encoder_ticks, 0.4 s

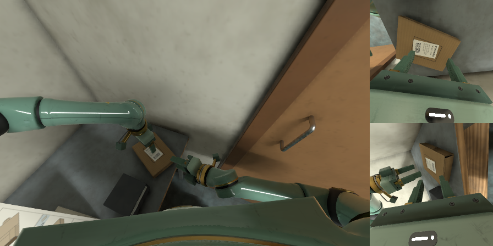R joints 15 38 -71 124 -1 -40 -41, 307 9 906, 53 71 -47, -28 -38 -88, 40. L joints 83 33 -109 107 97 -82 55, 402 135 907, 1 0 -100, 73 69 1, 80. Torso joints 404. Base. Head -5 54. Camera 117 -7 1432, 59 -5 -81, -9 -100 0
2224,2480,1241,3456,2040,1588,1583,40,2997,2427,812,3260,3146,1112,2672,80,404,0,0,2048,1989,2661

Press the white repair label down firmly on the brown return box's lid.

2224,2480,1241,3455,2040,1588,1583,40,3054,2464,828,3282,3220,1075,2647,80,404,0,0,2048,1989,2661
